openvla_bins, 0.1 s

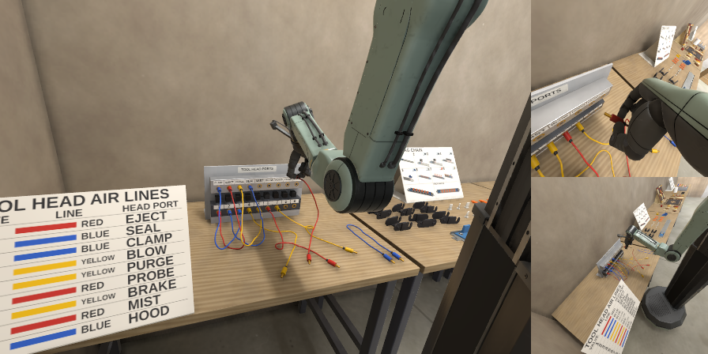R 115 10 884, -26 89 37, 76 -4 65, 1, tips 23 41 128, 25 68 131, 8 54 75, -13 52 68. Base. Camera 491, 6 -94 -32

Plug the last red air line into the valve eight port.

129 132 127 125 127 131 0 128 128 128 128 128 128 128 128 128 128 128 128 128 128 128
